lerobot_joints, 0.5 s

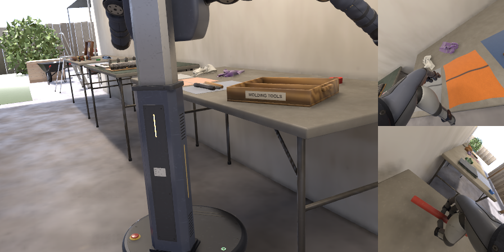R joints 54 83 -97 47 76 -61 112, 243 -839 840, 3 -3 -100, -67 -74 0, 5, tips 18 33 106, 18 60 107, 7 45 63, -10 43 56, -22 41 51. L joints 52 28 -5 68 45 -90 -31, 671 350 1022, 0 0 -100, -86 50 0, 96, tips 15 12 123, 21 -106 124, 4 -106 125, -13 -107 122, -28 -104 102. Torso joints 737. Base. Camera -1280 -552 1086, 90 35 -25, 34 -94 -8
{"right_j1.pos": 53.6, "right_j2.pos": 82.5, "right_j3.pos": -97.2, "right_j4.pos": 47.1, "right_j5.pos": 76.0, "right_j6.pos": -60.8, "right_j7.pos": 112.0, "right_grip.pos": 5, "right_thumb_x.pos": 17.7, "right_thumb_y.pos": 32.7, "right_thumb_z.pos": 106.0, "right_index_x.pos": 18.1, "right_index_y.pos": 60.0, "right_index_z.pos": 107.5, "right_middle_x.pos": 6.6, "right_middle_y.pos": 44.9, "right_middle_z.pos": 63.1, "right_ring_x.pos": -10.4, "right_ring_y.pos": 43.2, "right_ring_z.pos": 55.5, "right_little_x.pos": -22.0, "right_little_y.pos": 41.5, "right_little_z.pos": 50.8, "left_j1.pos": 52.4, "left_j2.pos": 27.6, "left_j3.pos": -5.1, "left_j4.pos": 68.3, "left_j5.pos": 45.3, "left_j6.pos": -89.7, "left_j7.pos": -30.9, "left_grip.pos": 100, "left_thumb_x.pos": 15.0, "left_thumb_y.pos": 12.0, "left_thumb_z.pos": 123.1, "left_index_x.pos": 21.1, "left_index_y.pos": -105.7, "left_index_z.pos": 124.2, "left_middle_x.pos": 4.0, "left_middle_y.pos": -106.2, "left_middle_z.pos": 125.3, "left_ring_x.pos": -12.6, "left_ring_y.pos": -106.9, "left_ring_z.pos": 121.5, "left_little_x.pos": -28.2, "left_little_y.pos": -104.4, "left_little_z.pos": 102.2, "t1.pos": 737.1, "forward.pos": 0.0, "left.pos": 0.0, "turn_left.pos": 0.0}

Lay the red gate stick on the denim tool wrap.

{"right_j1.pos": 58.4, "right_j2.pos": 85.9, "right_j3.pos": -93.9, "right_j4.pos": 62.0, "right_j5.pos": 66.5, "right_j6.pos": -68.8, "right_j7.pos": 116.2, "right_grip.pos": 0, "right_thumb_x.pos": 17.7, "right_thumb_y.pos": 36.5, "right_thumb_z.pos": 103.8, "right_index_x.pos": 19.1, "right_index_y.pos": 54.6, "right_index_z.pos": 104.9, "right_middle_x.pos": 6.6, "right_middle_y.pos": 44.9, "right_middle_z.pos": 63.0, "right_ring_x.pos": -10.7, "right_ring_y.pos": 43.5, "right_ring_z.pos": 55.3, "right_little_x.pos": -21.5, "right_little_y.pos": 41.5, "right_little_z.pos": 50.8, "left_j1.pos": 52.4, "left_j2.pos": 27.6, "left_j3.pos": -5.1, "left_j4.pos": 68.3, "left_j5.pos": 45.3, "left_j6.pos": -89.6, "left_j7.pos": -30.9, "left_grip.pos": 100, "left_thumb_x.pos": 15.0, "left_thumb_y.pos": 12.0, "left_thumb_z.pos": 123.1, "left_index_x.pos": 21.1, "left_index_y.pos": -105.7, "left_index_z.pos": 124.2, "left_middle_x.pos": 4.0, "left_middle_y.pos": -106.2, "left_middle_z.pos": 125.3, "left_ring_x.pos": -12.6, "left_ring_y.pos": -106.9, "left_ring_z.pos": 121.5, "left_little_x.pos": -28.2, "left_little_y.pos": -104.4, "left_little_z.pos": 102.2, "t1.pos": 737.2, "forward.pos": 0.0, "left.pos": 0.0, "turn_left.pos": 0.0}
